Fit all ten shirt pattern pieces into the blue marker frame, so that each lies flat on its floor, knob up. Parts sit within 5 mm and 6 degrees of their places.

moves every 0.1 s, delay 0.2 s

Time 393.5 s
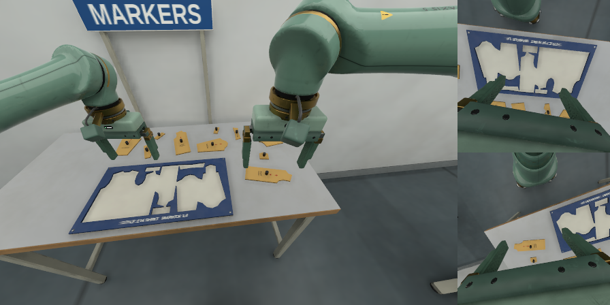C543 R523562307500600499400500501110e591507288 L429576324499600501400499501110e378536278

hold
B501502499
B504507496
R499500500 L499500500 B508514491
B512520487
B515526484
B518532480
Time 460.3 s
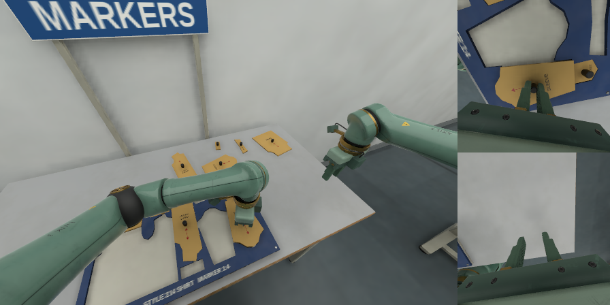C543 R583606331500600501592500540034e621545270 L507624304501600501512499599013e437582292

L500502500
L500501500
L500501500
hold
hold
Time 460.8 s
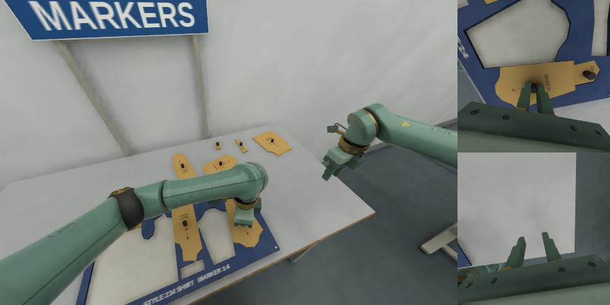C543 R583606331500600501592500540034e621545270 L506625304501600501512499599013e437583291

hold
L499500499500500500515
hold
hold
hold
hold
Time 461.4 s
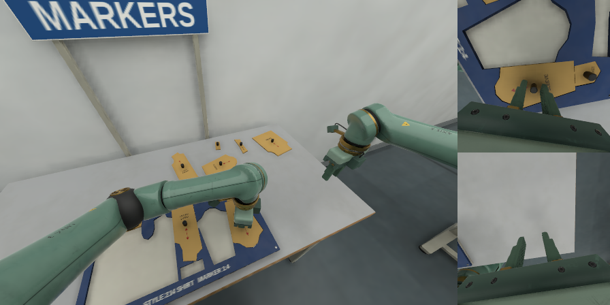C543 R583606331500600501592500540034e621545270 L506625304501600501512499599028e437583291

hold
L500498500
L501495500
L501489499
L500483499500499500500
L498478500
L496475501500499500500
L491474503499497500500
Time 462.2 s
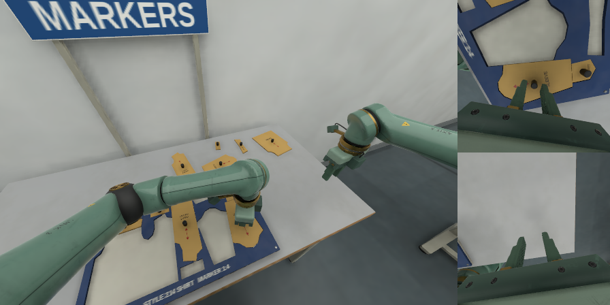C543 R583606331500600501592500540034e621545270 L506620304501600501511499599028e437577295

L485475505499495500503e487480508
L477474506500492500500e479480507
L470474507500490500500e472477507
L464475509500488500500e466476504
L461476510499486501504e463476500
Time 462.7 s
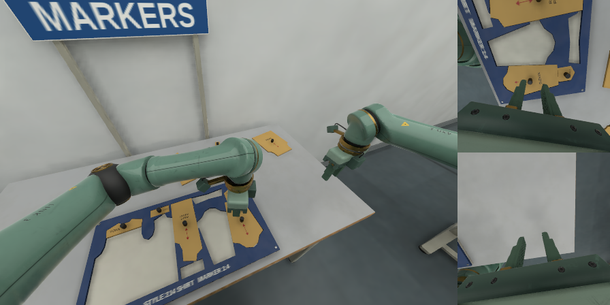C543 R583606331500600501592500540034e621545270 L498605306502600501501499600031e426566299

L459479509499486501500e463478497
L459482509500486500500e462481493
L459488509500486500500e463487489
L459494508499486501503e464492486
L459498506499486501500e465496484
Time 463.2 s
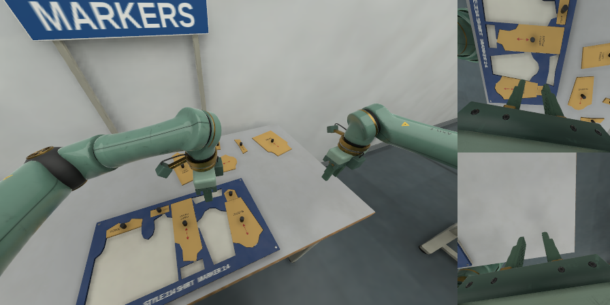C543 R583606331500600501592500540034e621545270 L478595311501600502478499598035e410556298

L459499505500486500500
L458500505500486500500
L458499504500487501504
L458499502500487501500
L459500501500486500500
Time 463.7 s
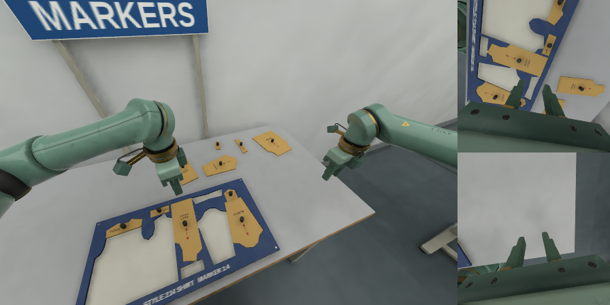C543 R583606331500600501592500540034e621545270 L452593314501600501451499587042e387553285

L459500501500486500500e475499474
L458498500500486501504e477498473
L458499499499486501500
L458500499500487500500
L458500498500487500500
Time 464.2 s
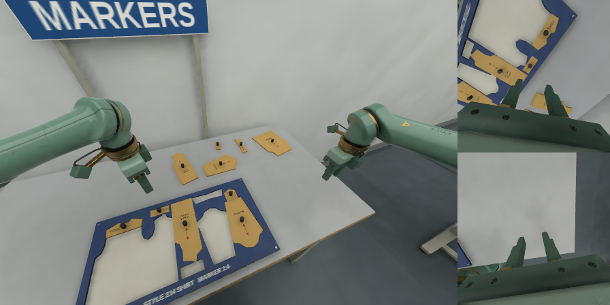C543 R583606331500600501592500540034e621545270 L429593314500600502429499571046e372551270

L458501497500487501503
L462501496500488501500
L467500495500489500500
L475499496500492500500
L483499498500495501500
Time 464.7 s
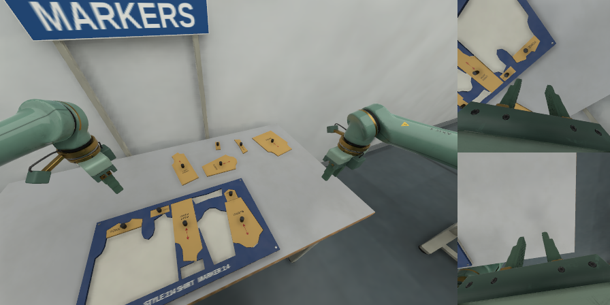C543 R583606331500600501592500540034e621545270 L407593313500600501414499551049e364547255

L491500499500497501500
L496500499500498500500
hold
hold
hold
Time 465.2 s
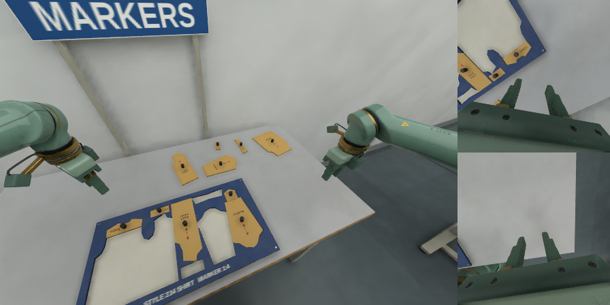C543 R583606331500600501592500540034e621545270 L400593312500600501410499544049e362546252

B500499502
B500498510
B500496521
B500493531
B500491541
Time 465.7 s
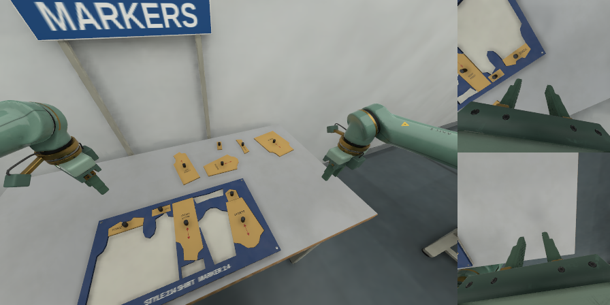C543 R583606331500600501592500540034e621545270 L400593312500600501410499544049e362546252

B500489550
B500488558
B500487565
B500485570
B501484574
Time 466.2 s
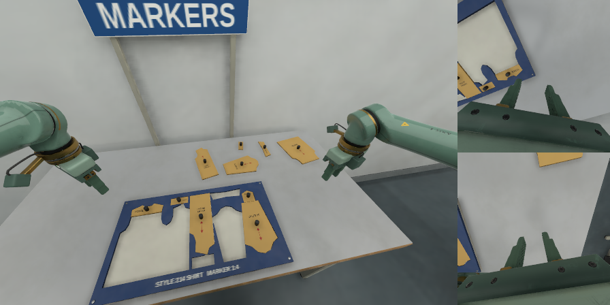C543 R583606331499600501592500540034e622545267 L400593312500600501410499544049e363546255

B501483577
B500483577
B500484576
B501485573
B501485569
